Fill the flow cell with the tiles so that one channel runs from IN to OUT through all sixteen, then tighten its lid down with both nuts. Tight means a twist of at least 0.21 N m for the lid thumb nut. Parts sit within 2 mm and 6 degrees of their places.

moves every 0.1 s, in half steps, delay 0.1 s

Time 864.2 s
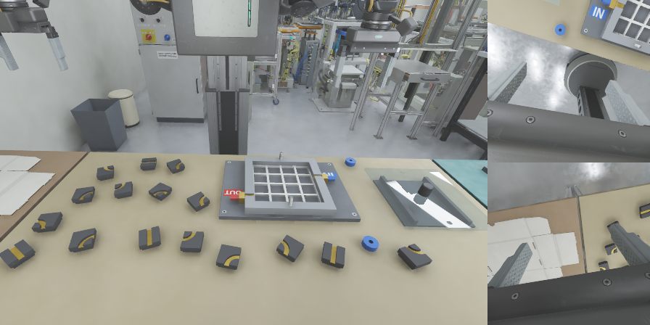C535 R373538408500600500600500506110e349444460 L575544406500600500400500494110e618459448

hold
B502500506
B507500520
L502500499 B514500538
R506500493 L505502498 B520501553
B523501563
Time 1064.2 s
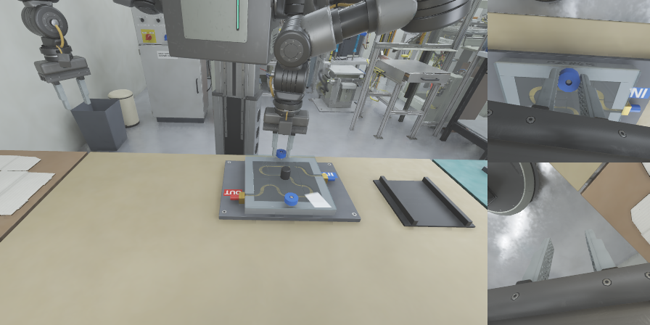C535 R377568423500600500442500419045e336473459 L529589393500600500587500451027e579494373

L500500500500624500500
L500500500500624500500
L500500500500626500500e500504500
L500500500500624500500
L500500500500626500500
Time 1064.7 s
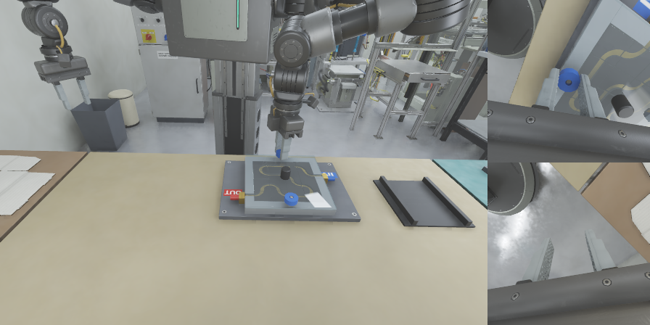C535 R377568423500600500442500419045e336473459 L529590393500600500505500400027e580495373

L500500500500626500500e500504500
L500500500500626500500
L500500500500624500500e500502500
L500500500500622500500
L500500500500600500500
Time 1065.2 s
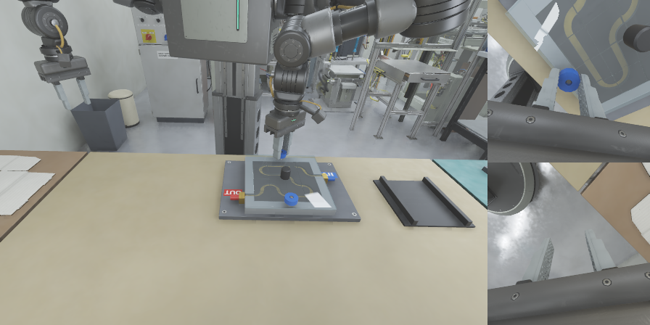C535 R377568423500600500442500419045e336474459 L529590393500600500412500452027e581496374

L500500500500570500500
L500500500500546500500e497496497
L500500500500528500510
hold
hold
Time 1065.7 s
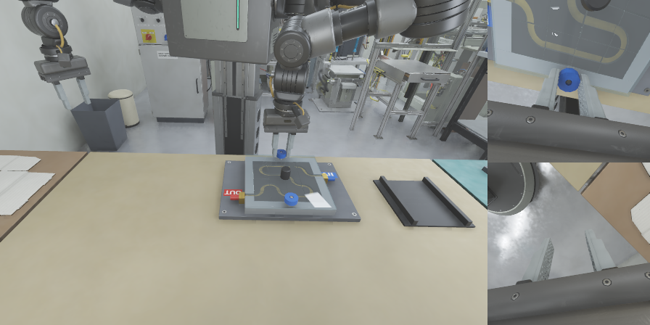C535 R377568423500600500442500419045e336473459 L529590393500600500400500500027e581496374

L500500500500500500500
L501500502500494500500
L501500502500460500500
L500500500500420500500
L500500500500392500500
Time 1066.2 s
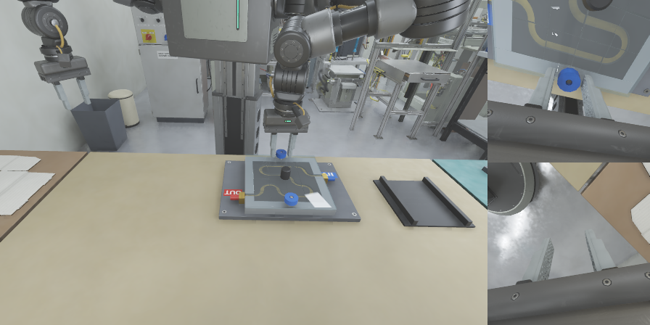C535 R377568423500600500442500419045e336473459 L529590393500600500404500473037e581496374

L500500500500380500500e495494498
L500500500500376500500
L500498500500374500500
L501500502500374500500e497496499
L501500502500376500500
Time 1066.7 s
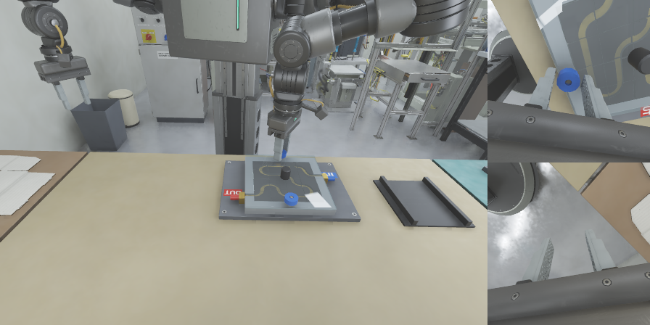C535 R377568423500600500442500419045e336473459 L529590393500600500470500405037e580495374

L500500500500376500500
L500500500500374500500e495496498
L500500500500374500500
L498500501498372501500
Re501500502 L500500500500374500500e495494498
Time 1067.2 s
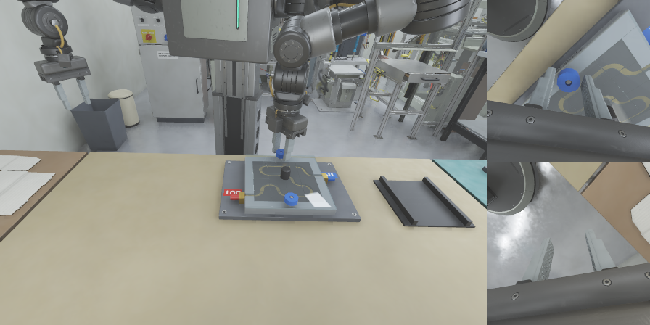C535 R377568423500600500442500419045e336473459 L529590393500600500573500431037e580495373

L500500500500376500500
L500498500500376500500
L500498500500374500500
L500500500500376500500e493494499
L500500500500374500500
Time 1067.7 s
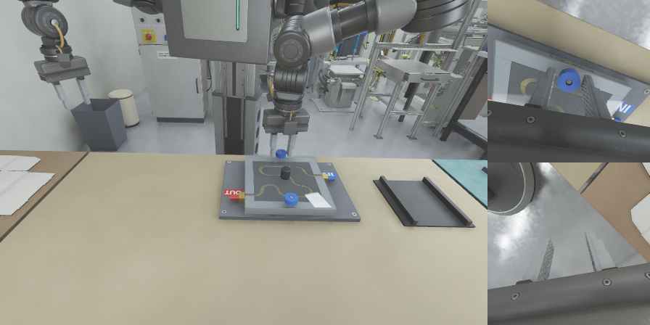C535 R377568423500600500442500419045e336473459 L529590393500600500594500535037e579493373

L500500500500374500500
L500498500500374500500e497494499
L500500500500376500500
L500500500500374500500
L501502502500376500500e497496499
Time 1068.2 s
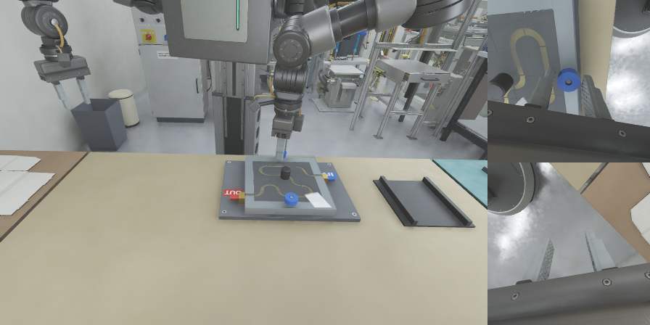C535 R377568423500600500442500419045e336473459 L529590393500600500508500600037e578492373

L501500502500380500500
L500498500500404500500
L500500500501432502480
L500500500501464502500
hold
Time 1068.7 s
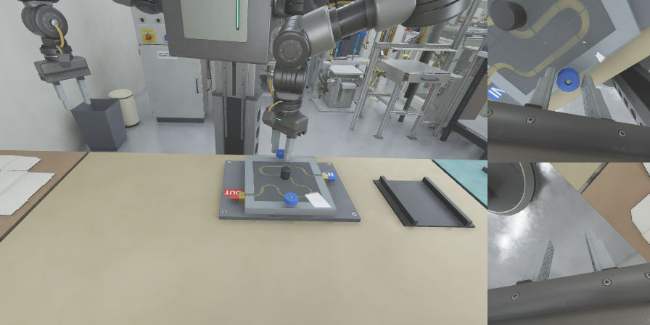C535 R377568423500600500442500419045e336473459 L529590394500600500431500572037e579492373

hold
hold
hold
L500500500500540500500e493494499
L500500500500582500500
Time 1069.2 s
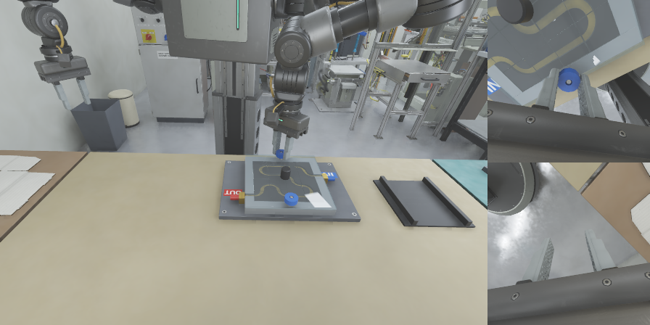C535 R377568423500600500442500419045e336473459 L529590393500600500444500583027e579491373

L500500500500610500500
L500500500500620500500
L500500500500626500500
L500500500500626500500e493498499
L500500500500626500500
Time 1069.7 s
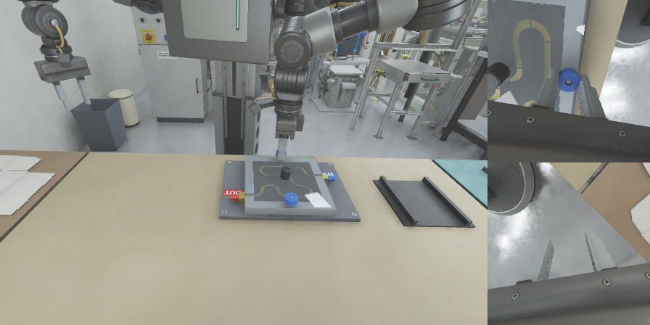C535 R377568423500600500442500419045e336473459 L529590393500600500547500588027e579492373

L500500500500626500500
L500500500500624500500
L500500500500626500500
L500500500500626500500e497500499
L500500500498626501500
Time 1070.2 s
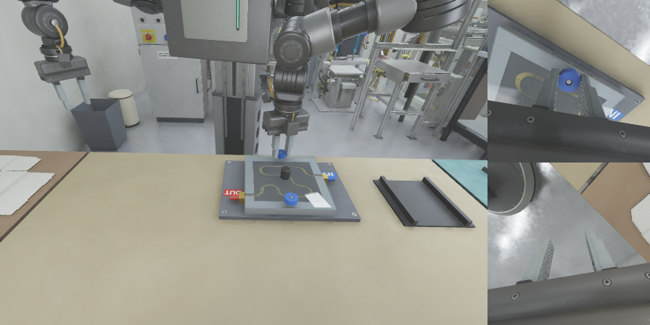C535 R377568423500600500442500419045e336473459 L529590393500600500600500497027e579493373

L500500500500624500500
L500500500500626500500
L500500500500626500500e500504500
L500500500500626500500
L500500500500626500500
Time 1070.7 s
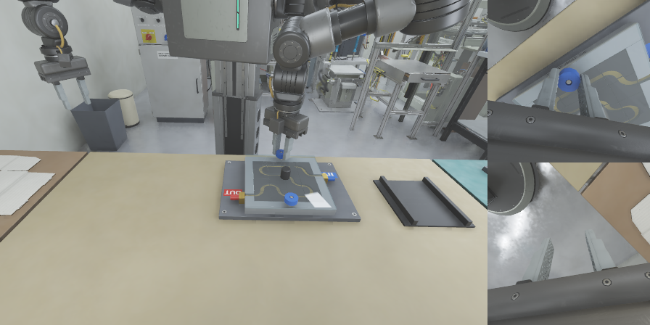C535 R377568423500600500442500419045e336473459 L529590393500600500550500413027e579495373

L500500500500624500500e500502500
L500500500500624500500
L500500500500626500500
Re498500501 L500500500500626500500e503502501
L500500500500626500500
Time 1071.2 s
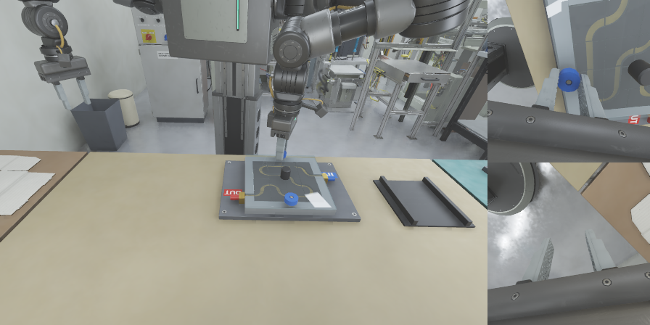C535 R377568423500600500442500419045e336473459 L529590393500600500444500417027e580496373

L500500500500626500500
L500500500500620500500e502502499
L500500500500598500500
L500500500500570500510
L500500500500536500500
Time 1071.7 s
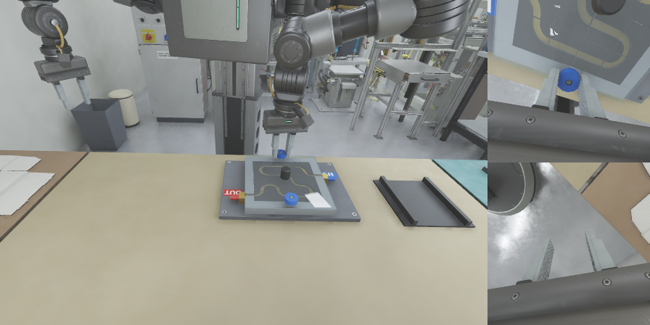C535 R377568423500600500442500419045e336473459 L529590393500600500400500498031e581496374

hold
hold
L500500500500492500500
L500500500500458500500
L500500500500420500500e495492498
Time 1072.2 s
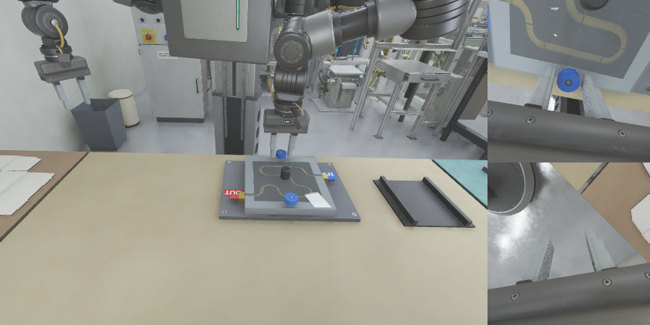C535 R377568423500600500442500419045e336473459 L529590393500600500402500481037e581497374

L501500502500394500500
L500498500500382500500
L500500500500374500500
Re502500499 L500500500500374500500e497494499
L501500502500376500500
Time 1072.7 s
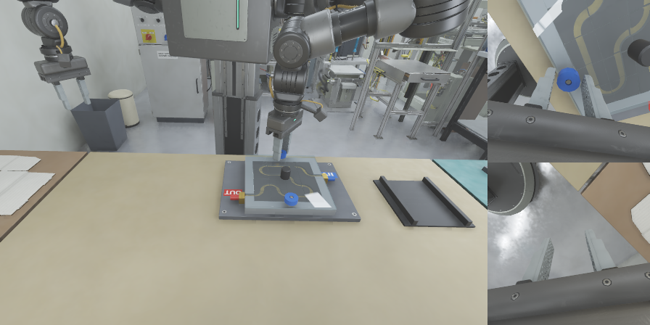C535 R377568423500600500442500419045e336473459 L529590393500600500459500409037e580496373

L500498500500374500500
L500498500500374500500
Re500502500 L500500500500374500500e497494499
L501500502500376500500
L500500500500374500500
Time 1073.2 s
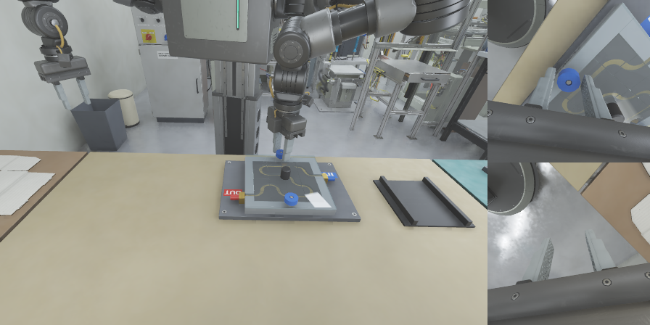C535 R377568423500600500442500419045e336473459 L529590393500600500572500431037e580494373

L500500500500374500500e495496498
L500500500500374500500
L500500500500376500500
L500500500500374500500e496494500
L500500500500376500500
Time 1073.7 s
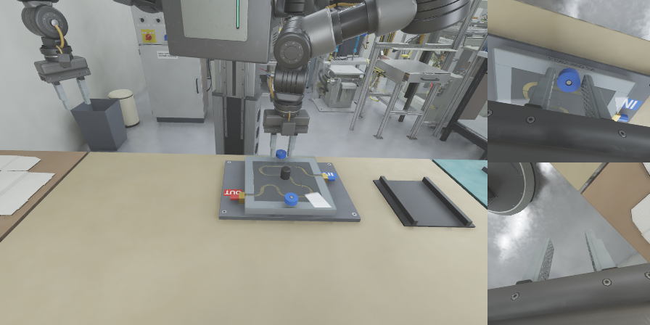C535 R377568423500600500442500419045e336473459 L529590393500600500594500535037e579494373

L500498500500376500500
L500498500500374500500
L500500500500376500500e490496498
L500502500500376500500
L500500500500376500500
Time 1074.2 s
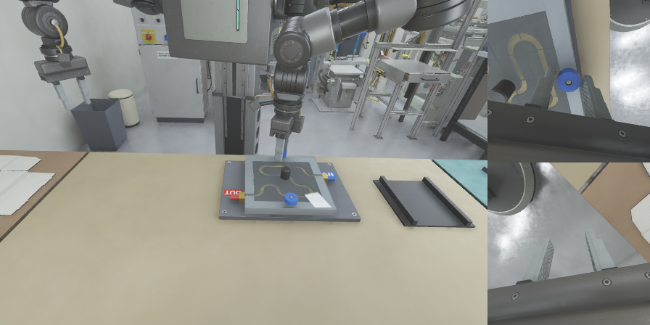C535 R377568423500600500442500419045e336473459 L529590393500600500520500598037e579493373

L501500502500376500500e497492499
L501498502500378500500
L500500500500402500500
L500500500500432500480
L500500500500464500500
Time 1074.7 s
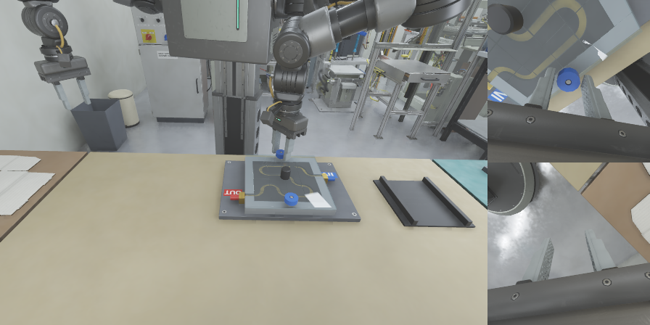C535 R377568423500600500442500419045e336473459 L529590393500600500431500573033e578492373

hold
hold
hold
hold
L500500500500540500500
L500500500502582499500
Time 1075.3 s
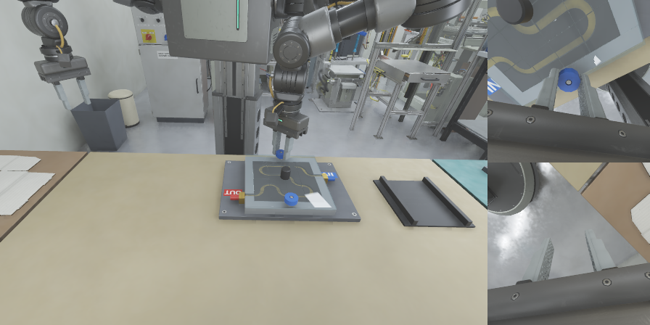C535 R377568423500600500442500419045e336473459 L529590393500600500444500583027e578492373

L500500500502610499500e500502500
L500500500500620500500
L500500500500626500500e504498500
L500500500500626500500
L500500500500626500500
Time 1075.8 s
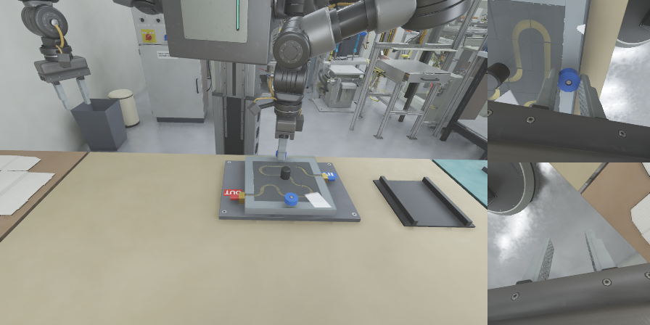C535 R377568423500600500442500419045e336473459 L529590393500600500536500593027e579493373

L500500500500626500500e500502500
L500500500500626500500
L500500500500626500500
L500500500500626500500
L500500500500626500500e500502500
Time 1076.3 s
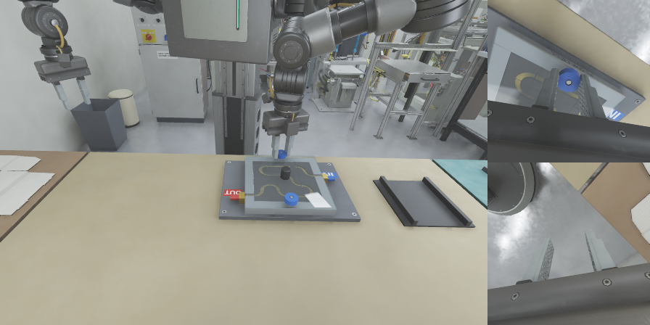C535 R377568423500600500442500419045e336473459 L529590393500600500600500509027e579494373

L500500500500626500500
L500500500500624500500
L500500500500624500500e500502500
L500500500500622500500
L500500500500606500500
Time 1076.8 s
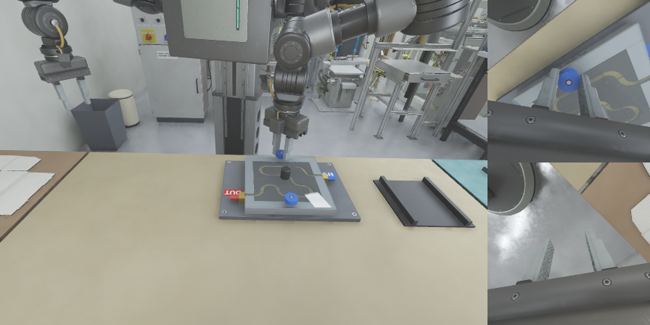C535 R377568423500600500442500419045e336473459 L529590393500600500543500410027e580495373

L500500500500582500500
L500500500500562500500
L500500500500548500500
L500500500500540500500e497496499
L500500500500538500500
